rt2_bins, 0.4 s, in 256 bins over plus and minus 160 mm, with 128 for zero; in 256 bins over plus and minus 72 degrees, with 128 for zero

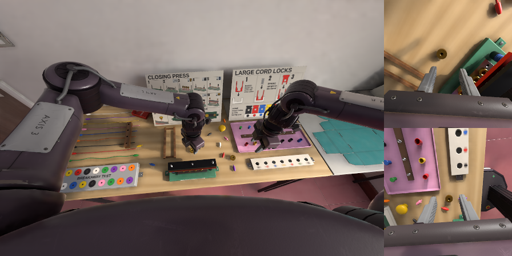R 383 -297 156, 0 0 -100, -100 -5 0, 44. L 407 -12 96, -1 1 -100, -82 -57 0, 44. Base. Head -2 56. Camera 127 -4 692, 55 -1 -83, -3 -100 0

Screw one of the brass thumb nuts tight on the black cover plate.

0 128 128 128 128 128 128 154 143 128 109 128 128 141 152 128 128 128 128 128
